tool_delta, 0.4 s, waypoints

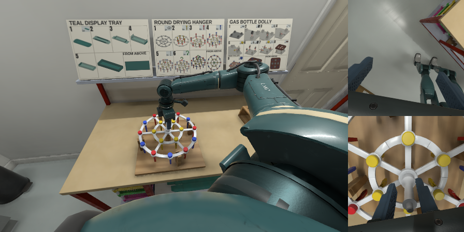R -33 439 426, 1 100 0, 33 0 -95, 33. L -545 251 -27, 0 100 0, 79 0 61, 110. Base. Head -37 42. Camera 1413, 0 67 75, 100 0 0

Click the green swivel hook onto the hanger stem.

R502499432500500500494 L500500500 B500500500 E500500
